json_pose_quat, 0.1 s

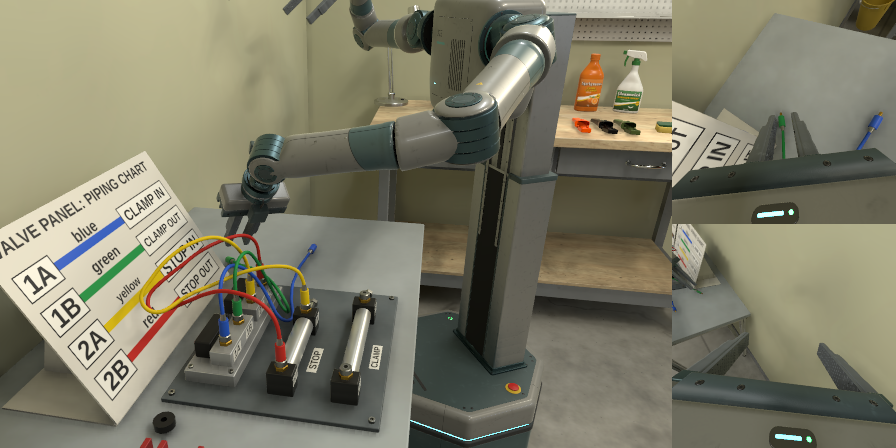R 422 -435 483, 76 14 -64, 30 -94 16, 128. L 738 237 67, 21 -54 -82, -97 -19 -13, 28. Base. Camera 839 1250 549, -28 -87 -41, -95 30 0
{"right": {"position": [0.422, -0.435, 0.483], "rotation": [0.007, 0.887, 0.174, 0.427], "gripper": 0.128}, "left": {"position": [0.738, 0.237, 0.067], "rotation": [0.140, 0.722, -0.621, 0.269], "gripper": 0.028}, "base": [0.000, 0.000, 0.000]}

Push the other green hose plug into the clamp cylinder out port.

{"right": {"position": [0.423, -0.435, 0.483]}, "left": {"position": [0.738, 0.236, 0.064], "rotation": [0.139, 0.723, -0.621, 0.270]}}
